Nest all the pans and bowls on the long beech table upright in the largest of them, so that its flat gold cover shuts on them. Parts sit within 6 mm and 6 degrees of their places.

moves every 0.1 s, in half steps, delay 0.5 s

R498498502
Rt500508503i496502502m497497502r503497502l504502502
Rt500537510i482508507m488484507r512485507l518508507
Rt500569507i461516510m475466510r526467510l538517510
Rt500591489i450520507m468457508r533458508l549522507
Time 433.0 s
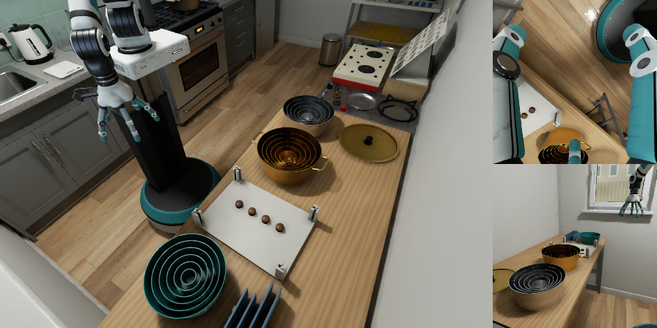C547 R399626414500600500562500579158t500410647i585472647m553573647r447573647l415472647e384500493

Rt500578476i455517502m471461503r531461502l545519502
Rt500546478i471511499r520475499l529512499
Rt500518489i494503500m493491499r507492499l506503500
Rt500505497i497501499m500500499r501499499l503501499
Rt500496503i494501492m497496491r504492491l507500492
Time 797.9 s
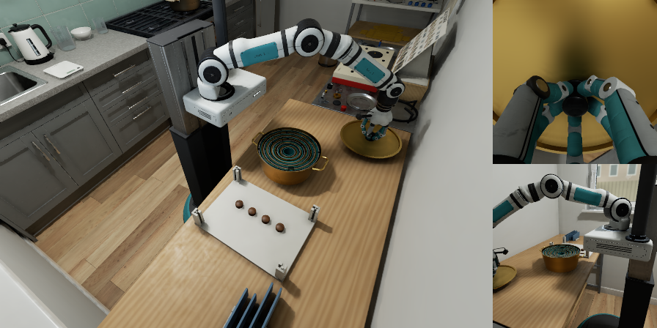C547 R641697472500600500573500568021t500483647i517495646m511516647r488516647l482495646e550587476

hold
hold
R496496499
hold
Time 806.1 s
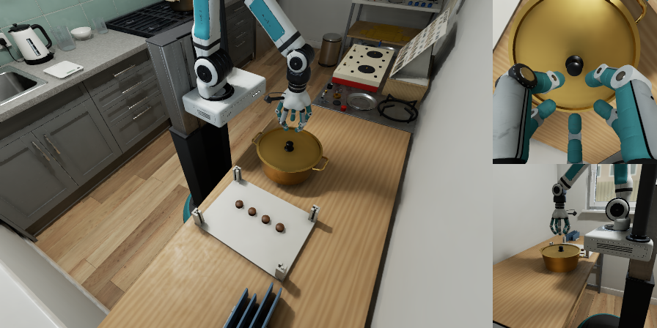C547 R539650438500600500573500568050t500467646i532490646m519527646r481527646l468490647e470524478

hold
hold
hold
hold
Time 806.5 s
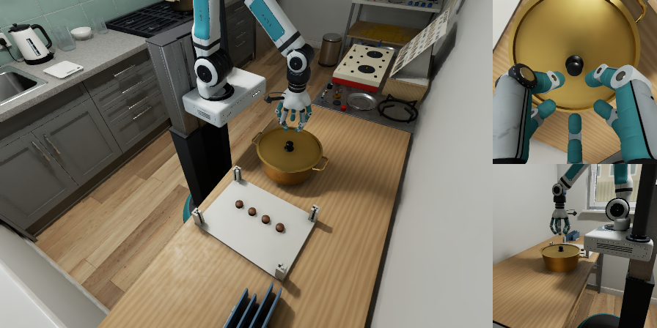C547 R539650438500600500573500568050t500467646i532490646m519527646r481527646l468490647e470524478

hold
hold
hold
hold
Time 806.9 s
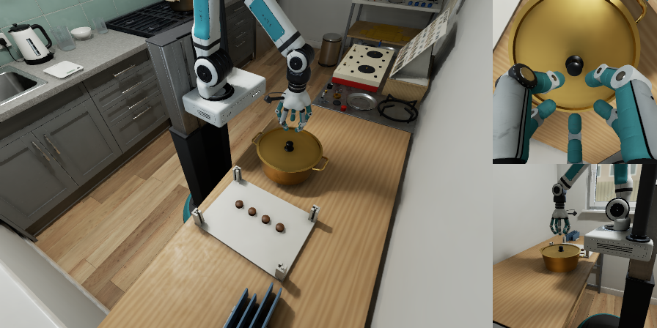C547 R539650438500600500573500568050t500467646i532490646m519527646r481527646l468490647e470524478

done
